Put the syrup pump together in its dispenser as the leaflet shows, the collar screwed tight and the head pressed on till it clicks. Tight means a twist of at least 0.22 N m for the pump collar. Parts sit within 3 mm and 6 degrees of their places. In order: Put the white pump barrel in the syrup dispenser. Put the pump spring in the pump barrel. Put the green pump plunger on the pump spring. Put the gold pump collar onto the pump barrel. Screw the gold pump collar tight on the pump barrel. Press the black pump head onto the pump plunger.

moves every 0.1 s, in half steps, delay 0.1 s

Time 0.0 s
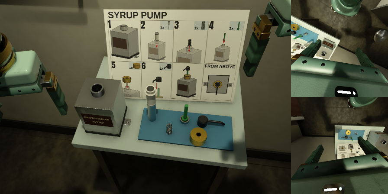C553 R549573316500600501400500491110e553510244 L441593312500600500400500490110e369529304

hold
R501500499
R504504496499502501500
R509512492499504504500e518518496
R514524489497504508500e531534495
R519536485496504510500e540546495
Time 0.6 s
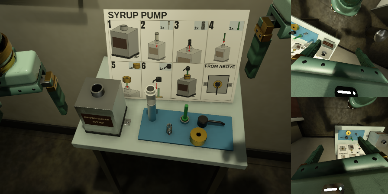C553 R551575315497600499400497493110e557514243 L441593312500600500400500490110e369530304

R520548483493506510500e545558498
R517558483490506513500e551572501 L499498499
R511570486489502514500e554586509
R502578490487500513500e551596518
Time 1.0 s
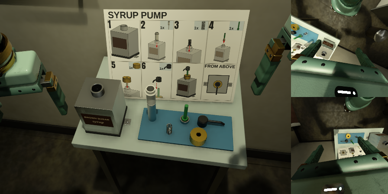C553 R555586312489599494401489497110e567529243 L441592312500600500400500490110e369529304

R489586497486496511500e545604529
R476590507486492511500e536610543
R462590521487492510500e526616555
R449584539493494507500e513614568
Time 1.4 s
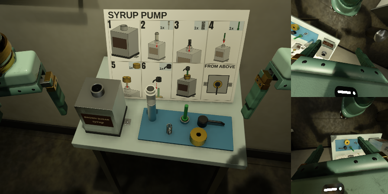C553 R551605312480597484402479495110e575552252 L441592312500600500400500490110e369529304

R433578560496496504500
R421562574500500500500e483592595
R409550581503502497500e469578600
R401532585507498493500e456556607
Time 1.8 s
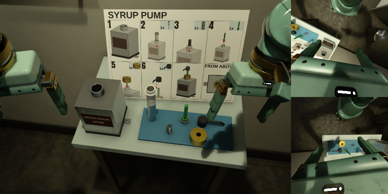C553 R537620326478596481403477494110e572573271 L441592312500600500400500490110e369529304

R397522581509496489500e448540604
R397508578511496486500e441524600
R403496570513496485500e440508590
R412486561516498485500e440498579
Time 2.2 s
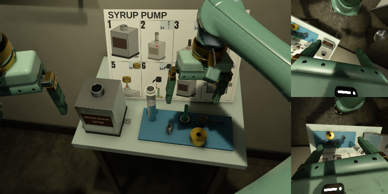C553 R515624344487598485402486490110e560579294 L441592312500600500400500490110e369529304

R422480554517500486500e444490566
R434478547516502487500e450486552
R447480538514504492500e459484541
R460484528511504494500e471482528
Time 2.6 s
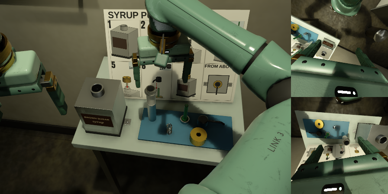C553 R499620355498600496401498489110e549576306 L441592312500600500400500490110e369529304

R477488517509504497500e483490517
R490492507504502499500
hold
hold
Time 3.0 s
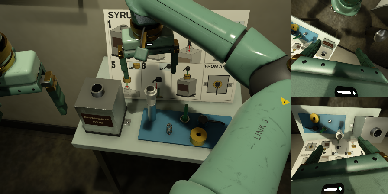C553 R495618358501600501400501491110e546575308 L441592312500600500400500490110e369530304

R501500499
hold
hold
R500502497
R500506497500500500489
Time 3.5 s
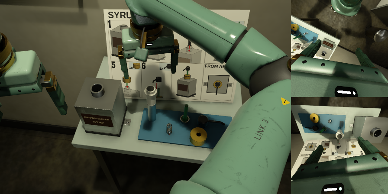C553 R495619358500600501400500491110e546575308 L441592312500600500400500490110e369530304

R500510500
R500514500500500500480
R499520499
R500526497500500500484
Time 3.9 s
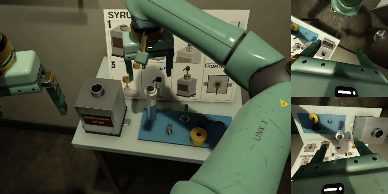C553 R495622358500600500400500491086e546577308 L441593312500600500400500490110e369530304

R500528500
R500530500500500500483
R497532500
R497532500500500500489
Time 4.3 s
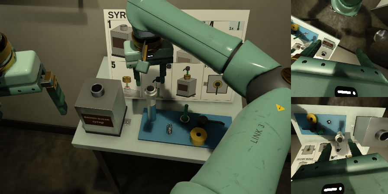C553 R495629358500600500400500491053e546580307 L441592312500600500400500490110e369530304

R500528500
R501524499
R501518499
R501514499
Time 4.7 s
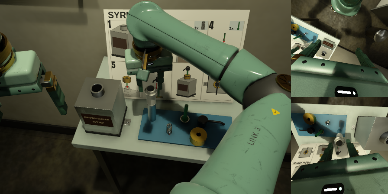C553 R495635358500600500400500491042e546583307 L441592312500600500400500490110e369530304

R500512497
hold
R500502500
hold
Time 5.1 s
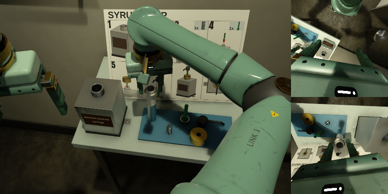C553 R495636358500600500400500491042e546584307 L441592312500600500400500490110e369530304

hold
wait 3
R500496497
hold
hold
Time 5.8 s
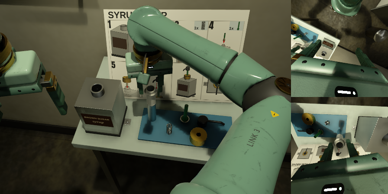C553 R495636358500600500400500491042e546584307 L441592312500600500400500490110e369530304

hold
R500500500501500501496
R499498499
R499496499500500500500
R499498499
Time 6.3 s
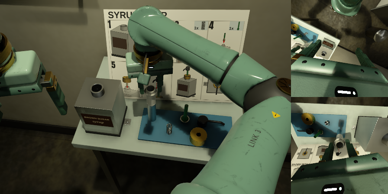C553 R495636358500600501400500491038e546584306 L441592312500600500400500490110e369530304

hold
R499500499500500500462
hold
hold
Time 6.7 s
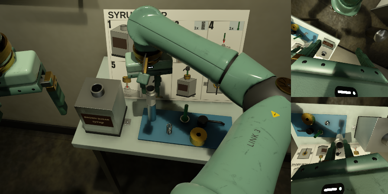C553 R495636358500600500400500491025e546584307 L441592312500600500400500490110e369530304

hold
R501494499
R501490499
R501484499
R500478500
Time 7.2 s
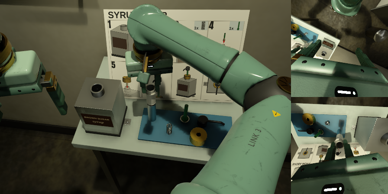C553 R495634358500600500400500491025e546583307 L441593312500600500400500490110e369530304

R500470500
R500464497
R500458497
R500452497
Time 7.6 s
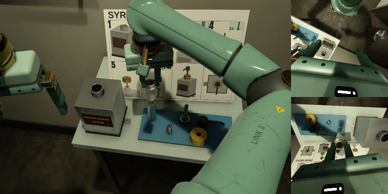C553 R495627358500600501400500491025e547579307 L441593312500600500400500490110e369530304

R500446500
R499442501
R499440501
R499438499
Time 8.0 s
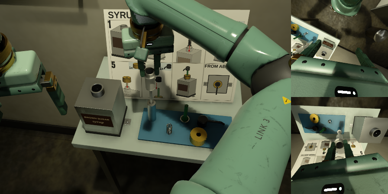C553 R495614358500600501400500491025e546572308 L441593312500600500400500490110e369530304

R497438497
R497438497
R492440500
R483446500e483472511
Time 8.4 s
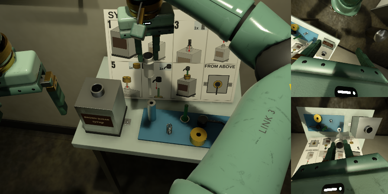C553 R494602358500600501400500491025e545564309 L441593312500600500400500490110e369530304

R472450500
R462458501
R452468502
R443478502
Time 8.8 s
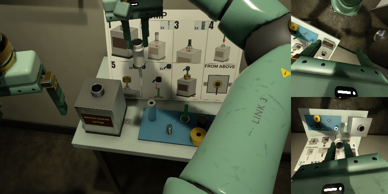C553 R486593358500600500400500491025e539558313 L441593312500600500400500490110e369529304

R441490502
R441496502
R441498502
R442496501
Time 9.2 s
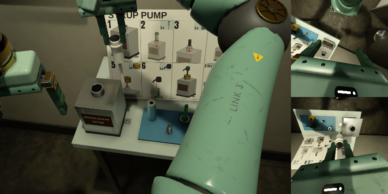C553 R473591359500600500400500491025e530555318 L441593312500600500400500490110e369529304

R445498501e457502516
R452502499
R459504498
R466506497
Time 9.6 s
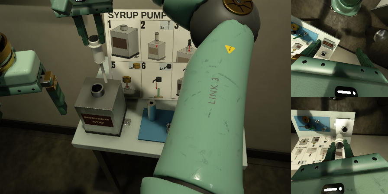C553 R462592359500600500400500491025e521555321 L441593312500600500400500490110e369529304

R470504495
R476504495
R484502498
R490502498
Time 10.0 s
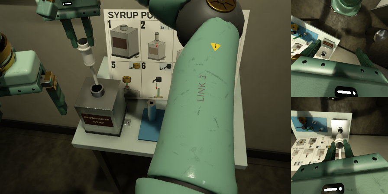C553 R458593359500600500400500491025e517555322 L441593312500600500400500490110e369529304

hold
R499500499
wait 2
R499502499
R499506499
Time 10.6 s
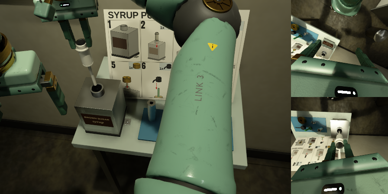C553 R457593359500600500400500491025e517555322 L441592312500600500400500490110e369529304

R500510497
R501514499
R500520500
R500526500
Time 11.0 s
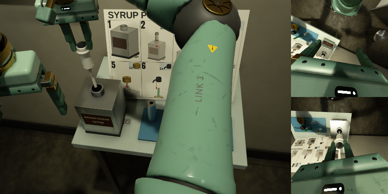C553 R457596359500600500400500491025e517558322 L441592312500600500400500490110e369529304

R500532500
R499534501
R500538500e500534503
R499538499
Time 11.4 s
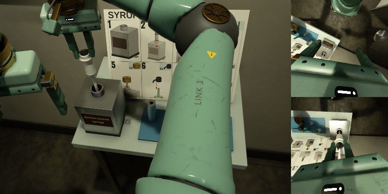C553 R457603359500600500400500491025e518563323 L441592312500600500400500490110e369529304

R500538497
R500536497
R501534499
R501528499
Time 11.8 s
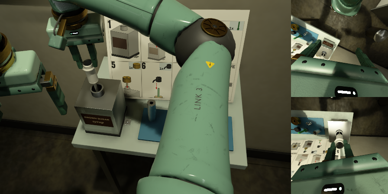C553 R457612359500600500400500491025e518569323 L441592312500600500400500490110e369529304

R500522500
R500518500
R499512499
R499506499
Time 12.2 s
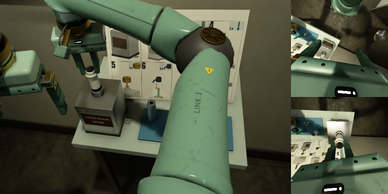C553 R457616359500600500400500491025e518572322 L441592312500600500400500490110e369529304

R499502499
hold
hold
hold
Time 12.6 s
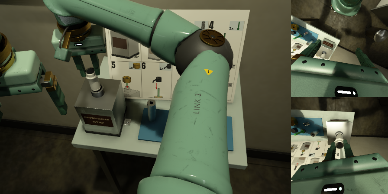C553 R457617359500600500400500491025e518572322 L441593312500600500400500490110e369529304

R501500499
R503500500
R503502500
R501502499
R500504497
R499506499
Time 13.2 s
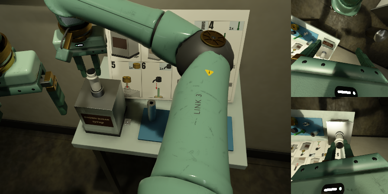C553 R457618359500600500400500491025e519573322 L441593312500600500400500490110e369529304

R499506499
hold
R500502500
hold
